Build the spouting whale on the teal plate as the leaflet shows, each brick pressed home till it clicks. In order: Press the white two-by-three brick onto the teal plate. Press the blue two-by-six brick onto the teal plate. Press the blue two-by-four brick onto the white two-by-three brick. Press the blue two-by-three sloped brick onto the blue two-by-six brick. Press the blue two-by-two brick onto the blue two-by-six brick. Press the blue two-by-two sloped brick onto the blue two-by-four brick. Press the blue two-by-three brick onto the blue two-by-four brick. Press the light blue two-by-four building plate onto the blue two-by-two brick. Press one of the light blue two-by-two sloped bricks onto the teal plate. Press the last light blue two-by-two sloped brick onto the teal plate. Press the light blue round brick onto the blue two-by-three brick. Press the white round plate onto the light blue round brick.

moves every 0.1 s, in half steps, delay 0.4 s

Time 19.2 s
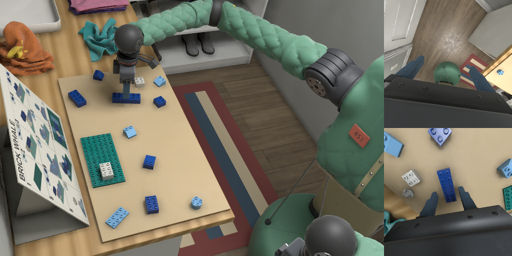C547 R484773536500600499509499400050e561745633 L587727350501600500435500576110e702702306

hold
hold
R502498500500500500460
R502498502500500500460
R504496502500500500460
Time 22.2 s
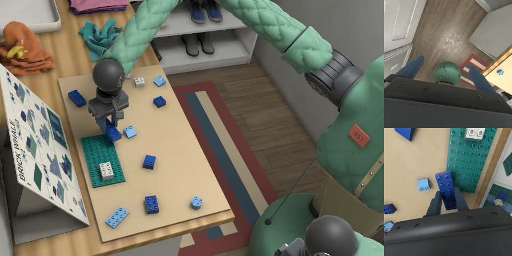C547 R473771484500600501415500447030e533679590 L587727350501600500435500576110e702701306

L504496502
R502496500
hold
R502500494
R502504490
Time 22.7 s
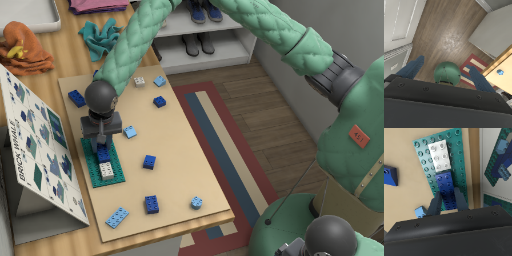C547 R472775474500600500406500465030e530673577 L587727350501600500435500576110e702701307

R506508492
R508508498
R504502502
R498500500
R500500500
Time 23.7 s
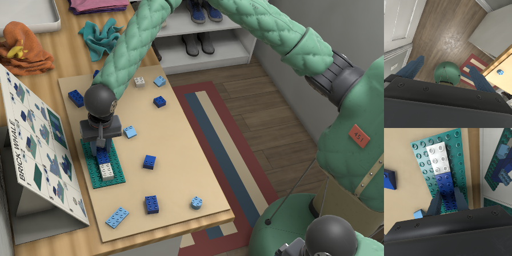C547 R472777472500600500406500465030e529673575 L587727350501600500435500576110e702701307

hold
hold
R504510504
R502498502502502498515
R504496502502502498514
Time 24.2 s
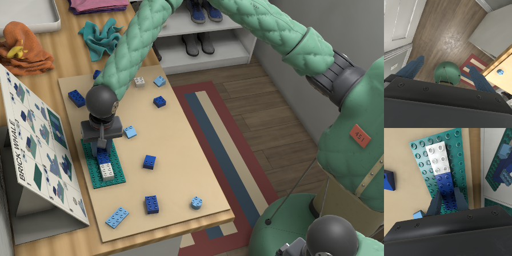C547 R472777472499600500406499465030e529674575 L588727350500600500435500576110e702702307

R504496502
hold
R504488502500500500506
R498468510500498500500
R490452526500494500500
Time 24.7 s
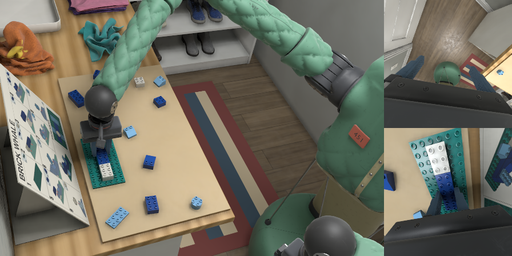C547 R472778472500600500406500466045e529673575 L587727350501600500435500576110e702702307

R477462558500488500500
R463484590500484500500
R451498609500482500500
R443502619500478500500
R443498621500478500500
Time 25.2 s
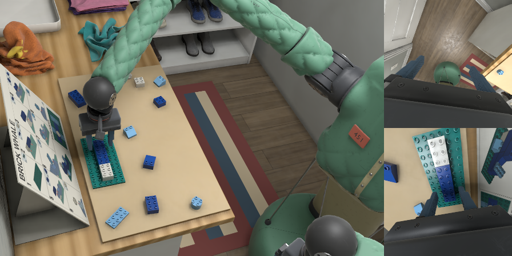C547 R469771479500600500408500461051e531674582 L587727350500600500435500576110e702701307

R445492619502478502500
R445492619502478502500
R449494608502480502500
R463498582502486500500
R477500554500490500500
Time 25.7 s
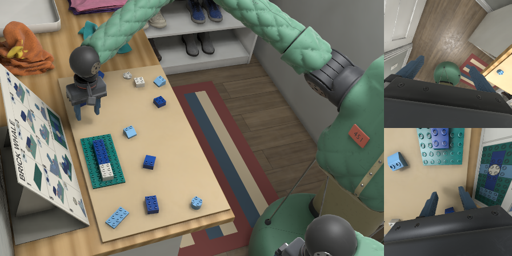C547 R454771510500600500417500444051e537687602 L587727350501600500435500576110e702702306

R490498524
R500496508
R504494500502500502500
hold
hold
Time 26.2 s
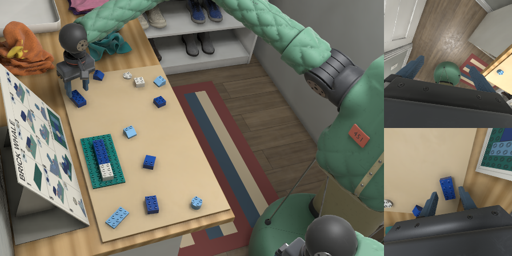C547 R444772529500600499425500434051e541694610 L587727350501600500435500576110e703702306

hold
hold
R500514502
R498532502
R500536502
R504528500
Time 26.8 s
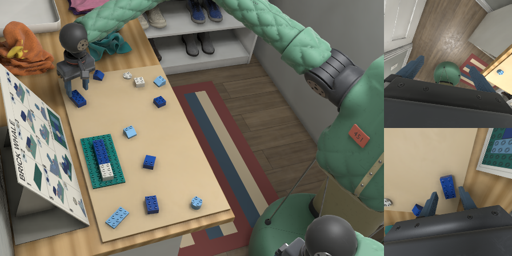C547 R445771529499600500425500434051e541694610 L587727350501600500435500576110e702702306

R506516500
R504506500
hold
hold
R504496502500500500460
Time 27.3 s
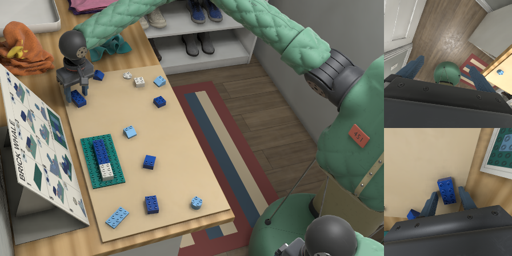C547 R444780529500600500425500434051e540695609 L587727350501600500435500576110e702702306

R504496502500500500460
R502496500500502500460
R502496500500502500490
R504490500500500500490
R504468500500500500490
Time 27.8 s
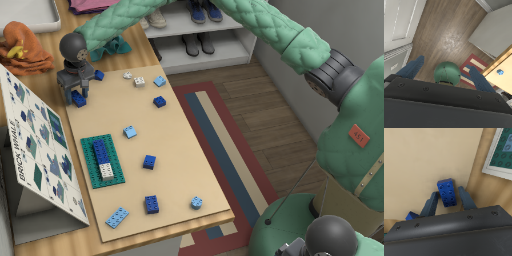C547 R444780529499600500425500434034e540696609 L587727350501600500435500576110e702702306

R504448500
R506458500
hold
hold
hold
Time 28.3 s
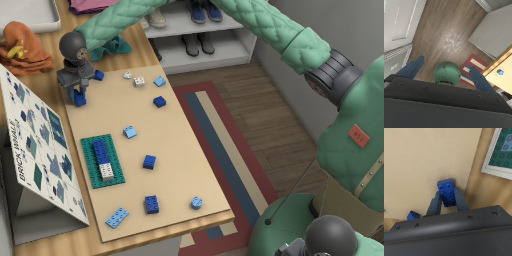C547 R444777529500600500424500435030e540694609 L587727350501600500435500576110e702702306

hold
hold
hold
hold
R502494502
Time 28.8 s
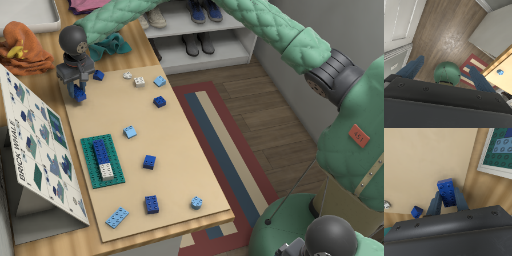C547 R444773529500600500424500435030e540694609 L587727350501600500435500576110e702702306

hold
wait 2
R512480482500502500500
R522468458500506500500
R537472424500510500500
R549486400500514500500
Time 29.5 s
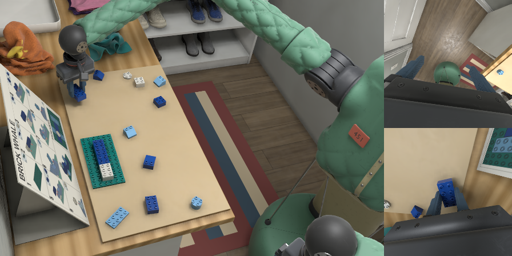C547 R444773529500600500424500435030e540694609 L587727350501600500435500576110e702702306

R555492387500516500500
R555494387500516500500
R555494387498516500500
R555494385498518500500
R555496383498518500500
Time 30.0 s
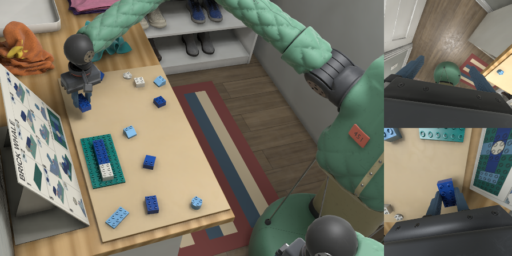C547 R454769508500600501418500443030e537684599 L587727350501600500435500576110e702702306

R557498381498516500500
R559498383500516500500
R555498393500516500500
R541506418498512500500
R527514450498508500500
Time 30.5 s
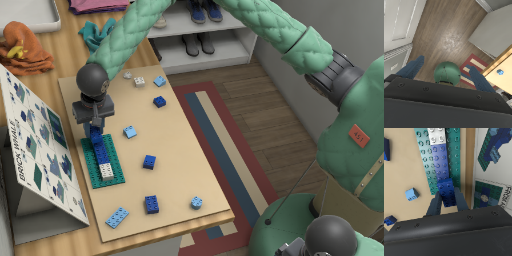C547 R468769476499600500410500457030e531671579 L587727350501600500435500576110e702701306

R514508476
R506500494
hold
hold
hold
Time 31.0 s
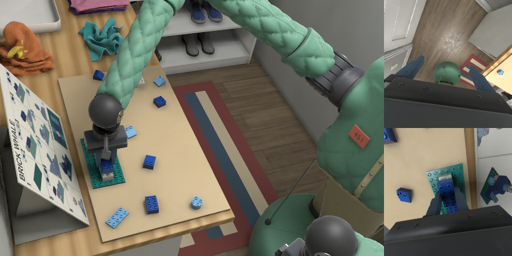C547 R477772457499600500406500466030e528666563 L587727350501600500435500576110e702701307

hold
hold
R500496500
hold
hold
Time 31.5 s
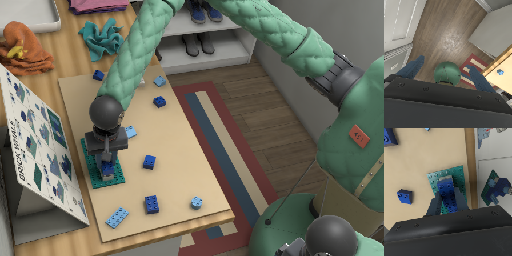C547 R477772457499600500406500466030e528666563 L588727350501600500435500576110e702701306

hold
R504500500
R504506502500502500500
R502506504
R500502504
R498500498
R498500494
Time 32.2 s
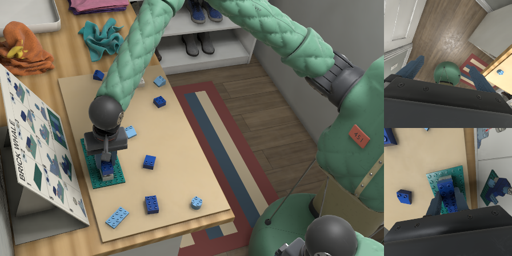C547 R477772457499600500406500466030e528667563 L587727350501600500435500576110e702701307

R504500496
R510500500
R508500506
R502502510
R498514506
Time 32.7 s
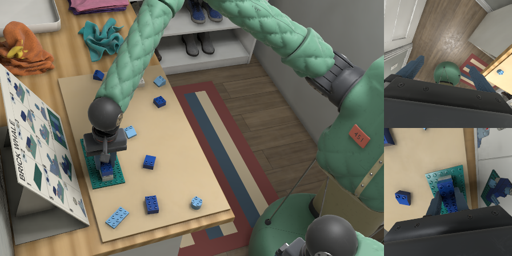C547 R476773456500600500406500467030e527667562 L587727350501600500435500576110e702701307

R500524502
R502526500
hold
hold
hold
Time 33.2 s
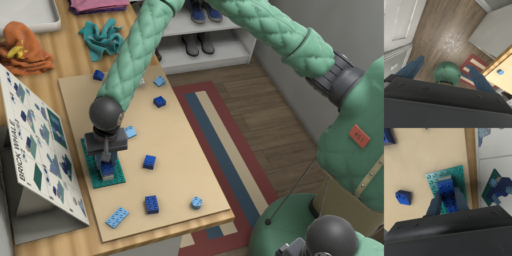C547 R477773457500600500406500467030e527667563 L588727350500600500435500576110e702701307

R502508502
R502494500
R502492500
R506494500
R506496502
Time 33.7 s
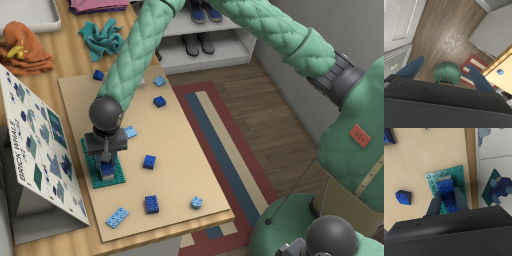C547 R477773457500600500406500467030e527667562 L588727350500600500435500576110e702702307

R502498504
R498498500
R498498494
R506500492
R512500498
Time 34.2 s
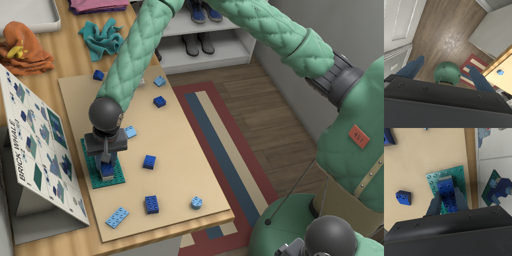C547 R477773457500600500406500467030e528667563 L588727350500600500435500576110e702701307

R506500506
R500504508
R498514506
R500524502
R500528502
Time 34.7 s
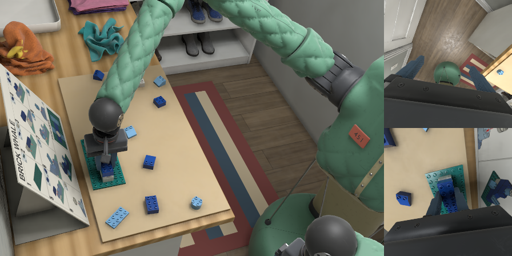C547 R477773456499600500406499467030e528667563 L587727350501600500435500576110e702701307

hold
R500528502
hold
R500524502
R500508502
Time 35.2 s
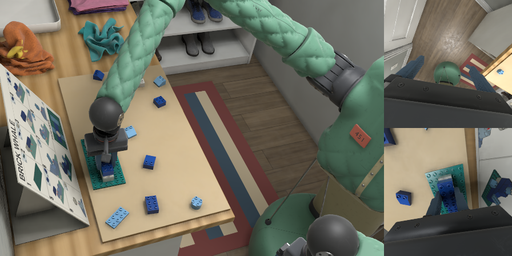C547 R477773457500600500406500467030e527667562 L588727350500600500435500576110e702701307

R500494502
R502492498
R506494496
R506496500
R504498504
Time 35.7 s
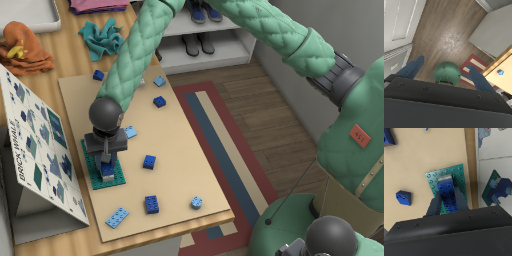C547 R477773456500600500406500467030e527667562 L587727350501600500435500576110e702702307

R500498500500498500500
R498498494
R504498496
R510498500
R508500506
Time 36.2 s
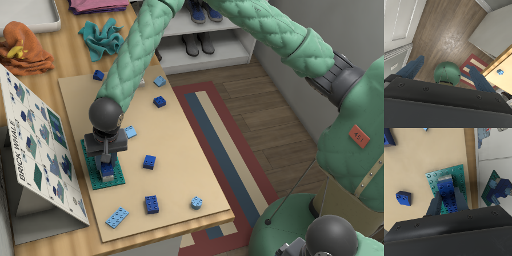C547 R477773456500600500406500466030e527667562 L588727350500600500435500576110e702701307

R500502508
R498512506
R502524502
R502526502
hold
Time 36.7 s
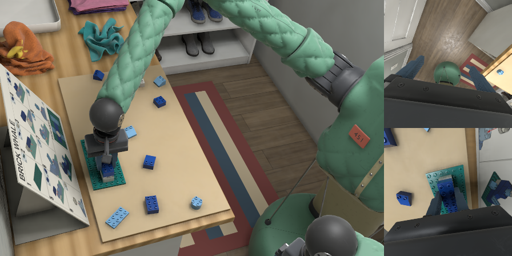C547 R477773456500600500406500466030e527667562 L588727350500600500435500576110e702701307

R502526502
hold
R502524502
R502510502
R502496502
